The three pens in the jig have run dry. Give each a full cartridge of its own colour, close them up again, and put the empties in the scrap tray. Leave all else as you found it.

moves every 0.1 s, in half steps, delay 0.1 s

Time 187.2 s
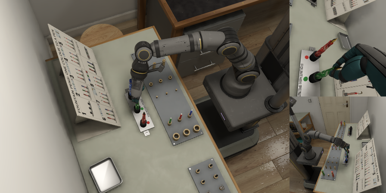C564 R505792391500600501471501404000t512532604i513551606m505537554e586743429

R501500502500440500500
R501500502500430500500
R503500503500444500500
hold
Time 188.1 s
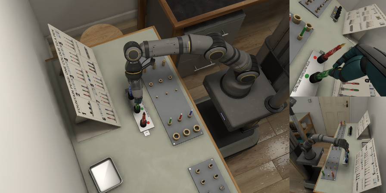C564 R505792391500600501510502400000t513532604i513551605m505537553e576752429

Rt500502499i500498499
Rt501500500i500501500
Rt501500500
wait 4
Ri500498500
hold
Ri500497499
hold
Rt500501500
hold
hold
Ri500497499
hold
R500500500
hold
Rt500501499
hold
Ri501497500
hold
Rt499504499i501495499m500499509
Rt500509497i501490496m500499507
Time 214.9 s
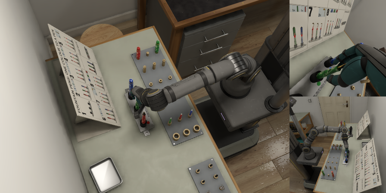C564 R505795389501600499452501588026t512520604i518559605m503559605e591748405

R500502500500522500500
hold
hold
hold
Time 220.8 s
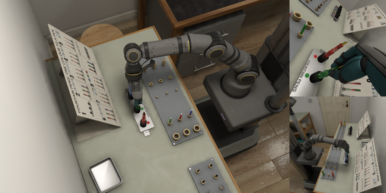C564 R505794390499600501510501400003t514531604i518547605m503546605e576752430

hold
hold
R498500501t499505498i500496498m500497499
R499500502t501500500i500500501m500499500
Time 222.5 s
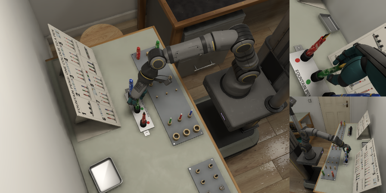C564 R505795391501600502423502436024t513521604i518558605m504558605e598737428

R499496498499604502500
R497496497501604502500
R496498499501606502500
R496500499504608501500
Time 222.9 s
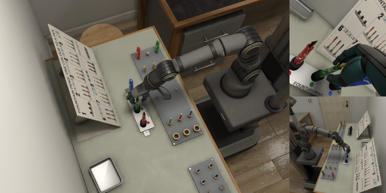C564 R506795390502600500401502487024t513521604i518558605m504558605e603736424

R496498501503608503500
R496498501504608501500
R496498501504608501500
R498498501502608501500
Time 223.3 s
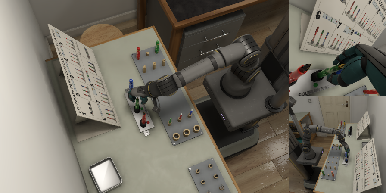C564 R506795390502600499410502543024t513521604i518558605m504558605e600739416

R500500500502604501500
R500500500502590501500
R500500500502570501500
R500500500502544501500
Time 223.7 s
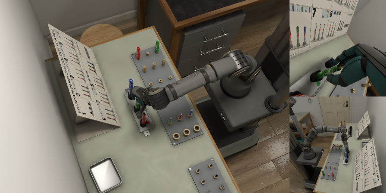C564 R505795389501600499447502585024t513521604i518558605m504558605e591747406

hold
hold
R499500502501504498500
R499500502
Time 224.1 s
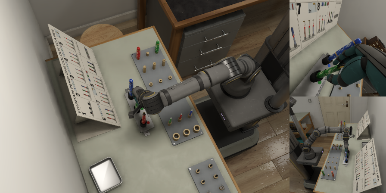C564 R505795389501600500464501593024t513521604i518558605m504558605e587752403

hold
hold
Rt500502500i500497500m500498500
Rt500504500i500495500m500495500
Ri500495500
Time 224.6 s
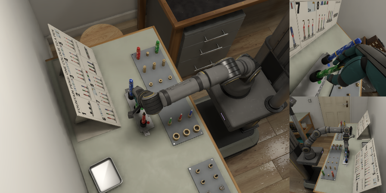C564 R505795389502600500465501594023t513521604i518557605m504558605e586753402

Rt500504500i500495500m500495500
Rt500503500i500495500m500495500
Rt500503500i500495500m500495500
Rt500504500i500499500m500495500
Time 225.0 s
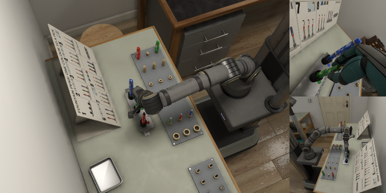C564 R505795389502600500465501594013t513526604i518551606m504551605e586753402

Rm500495500
Rt500504500m500495500
Rt500499500m500495500
Rt500504499i500494498m500499499
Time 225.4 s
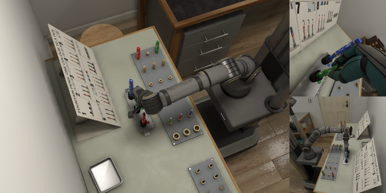C564 R505795389502600500465501594007t513529605i518551606m504546606e586753402

Rt500509497i500491497m500499498
hold
hold
Rt501508497m500498499
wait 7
R499494502
R499492502500498500500
R499492502500488500500
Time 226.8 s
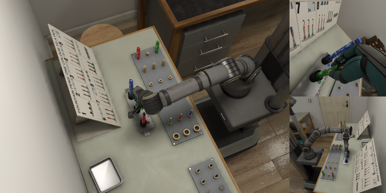C564 R505795389502600500465501594004t513531604i519550605m503545604e586753402

R502492501499474502500t502509497i499492497
R502494501499454502500t502510497i499491497
R502494501500436500500t502512496i499490497m500498499
R501496502500426500500m500497499
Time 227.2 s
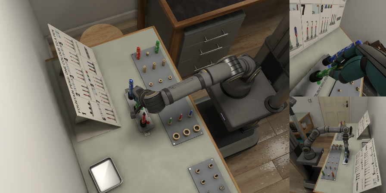C564 R505794389501600500455501589003t513531604i518550605m503544604e589749404

R502496501500420500500i498489496
R501496502498420499500
R499496502498418499500i499488496
R499496502498418499500
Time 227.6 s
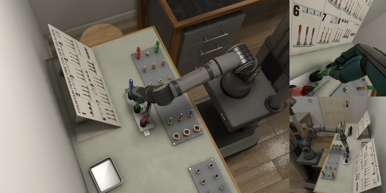C564 R505794390502600501422501563002t514531604i517550606m503543604e597741411

R500496500499418502500
R502498501499420502500
R502498501499420502500
R502498501500420500500
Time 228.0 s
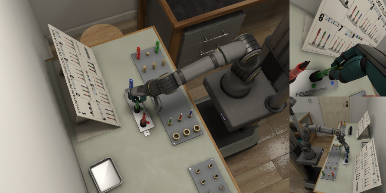C564 R505794390501600501403501523002t514531604i518549606m503543604e602737419

R502498501500418500500
R501498502500418500500
R501498502498418499500
R500498500498418499500t501511496i498487495m501500500
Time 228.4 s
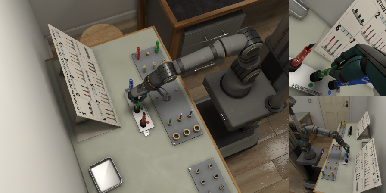C564 R506794390501600502402501480001t514532604i519549606m503543604e603736424

R500500500498418499500
R500500500498418499500
R500500500498418499500
R500500500498418499500
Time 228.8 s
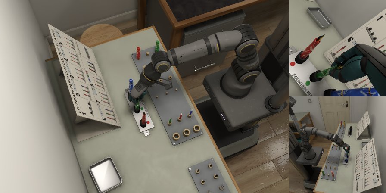C564 R505794391500600502420501440001t514532604i517550606m504542603e599736427

R500500500498418499500t499511496i500487495m500501501
R502500501500418500500
R502498501500418500500
R502498501500418500500
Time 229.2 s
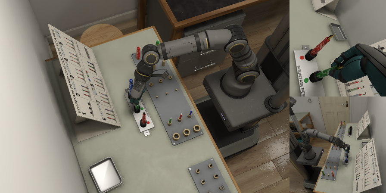C564 R505794391500600501453501412001t514532604i519549606m504542603e591740430

R501500502498420499500
R501500502498430499500
R503500503501444498500
R504500501501464498500
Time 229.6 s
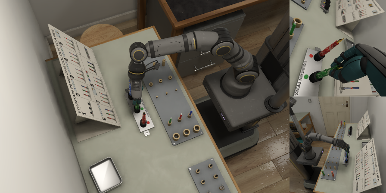C564 R504794391499600500494500400001t513532604i519549606m504542604e580748431

R504500501
hold
hold
hold
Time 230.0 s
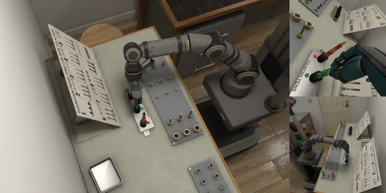C564 R504794391499600500510500401001t513532604i519549606m504542604e576752430

R504502501t501509497i498490496m500501501
Rt500503499i499497499
R504504499t500499500i500501500m500501500
R504506499502504501500t500499500i501501500m500502500
R504506499502520501500t500498500i501501500m500503500
R504504499502540499500t500498500i500502500m500504501
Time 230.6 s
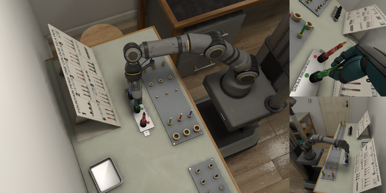C564 R504794391499600500510500400004t513530604i519551606m503542603e576752430

R504504499501568498500t500494500i500505500m500510502
R504502499501592498500t500492500i499506499m500516502
R502502499501610498500t500495500m500518503
R499498502500618500500m500510502
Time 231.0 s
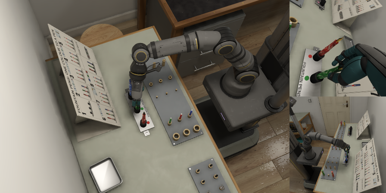C564 R505795390500600501474501403019t513523604i519555605m503554604e583745430

R498498501500620500500m500501501
R498498501499622502500m500497500
R498498499501622502500
R498498499501620504500
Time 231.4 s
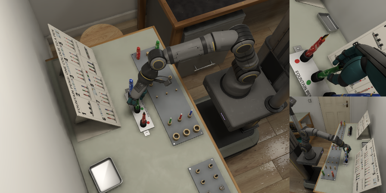C564 R505795390502600502421503439022t513522604i518557605m503558605e597737428

R496498499501620504500
R496498499501620504500
R496496499501620504500
R496496501501622504500
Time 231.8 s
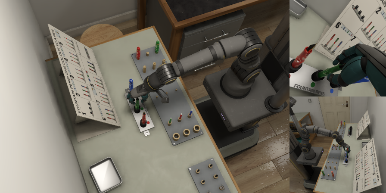C564 R506795390503600501400503498022t513522604i518557605m503557605e602736423

R496496501503622503500
R496496501503622503500
R498496501503622503500
R498496501503620503500
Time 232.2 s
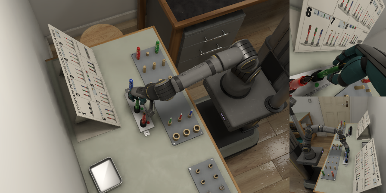C564 R505795389502600499420503559022t513522604i518557605m503557605e598740413

R500498500504604501500
R500500500502582499500
R502502501502552499500
hold
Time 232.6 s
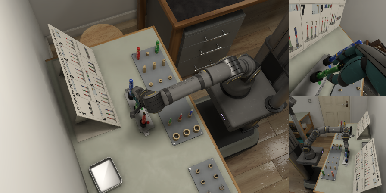C564 R505795389501600499463501593022t513522604i518557605m503557605e588751403

R502500501
hold
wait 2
Rt500504500i499496500m500495500
hold
